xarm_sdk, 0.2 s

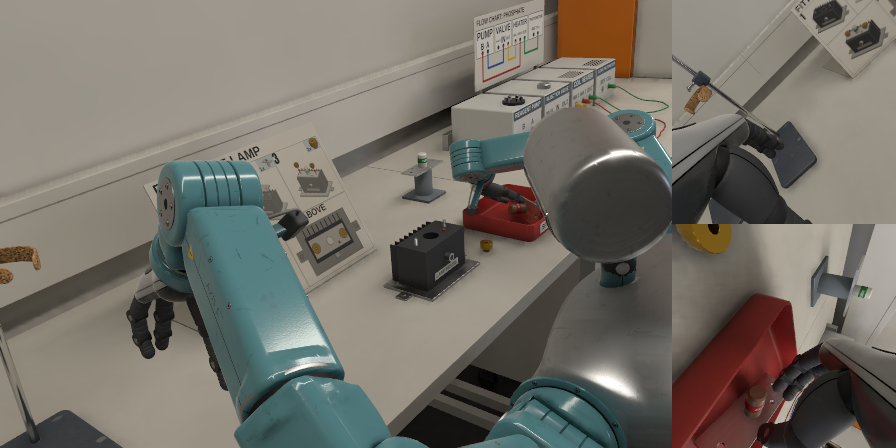R 557 -530 61, -48 -69 -55, 87 -47 -17, 36, tips 15 21 124, 24 72 126, 7 73 125. L 429 398 232, 0 0 -100, -100 0 0, 96, tips 15 12 123, 21 -106 124, 4 -106 125. Base. Camera -86 704 603, 64 -67 -39, -75 -65 -10
right.set_servo_cartesian([557.0, -529.8, 60.6, -162.9, 55.0, 75.8])
right.set_gripper_position(319)
right.move_thumb(14.8, 21.5, 124.5)
right.move_index(23.5, 72.3, 125.8)
right.move_middle(6.6, 72.7, 125.0)
left.set_servo_cartesian([429.1, 397.8, 232.2, -180.0, 0.0, -90.0])
left.set_gripper_position(850)
left.move_thumb(15.1, 12.0, 123.1)
left.move_index(21.2, -105.7, 124.2)
left.move_middle(4.1, -106.2, 125.3)
base.move(0.0, 0.0, 0.0)

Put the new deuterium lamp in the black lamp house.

right.set_servo_cartesian([558.1, -529.1, 87.2, -164.5, 53.3, 71.6])
right.set_gripper_position(321)
right.move_thumb(14.9, 21.6, 124.5)
right.move_index(23.3, 72.8, 125.7)
right.move_middle(6.6, 72.8, 125.0)
left.set_servo_cartesian([428.9, 397.8, 232.0, -180.0, 0.0, -90.0])
base.move(-0.1, 0.1, 0.0)
